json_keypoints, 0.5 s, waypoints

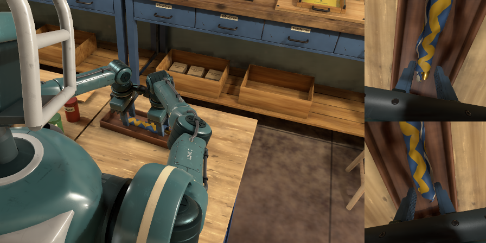R 634 -32 33, 17 -2 -98, 98 -12 17, 34. L 648 99 32, 17 -2 -99, -98 12 -17, 35. Base. Camera -241 -316 816, 75 19 -63, 27 -96 4
{"right": {"points": [613.5, -29.4, 151.0, 608.0, -28.6, 28.1, 660.8, -35.1, 37.6]}, "left": {"points": [627.1, 102.0, 150.6, 620.7, 102.6, 27.7, 674.5, 95.9, 37.2]}, "base": [0.0, 0.0, 0.000]}

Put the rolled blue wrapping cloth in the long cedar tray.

{"right": {"points": [610.8, -30.8, 172.2, 603.3, -29.6, 49.0, 660.1, -36.6, 59.2]}, "left": {"points": [623.8, 103.8, 172.9, 615.7, 105.5, 49.5, 674.4, 98.2, 60.2]}, "base": [0.1, -0.1, 0.000]}
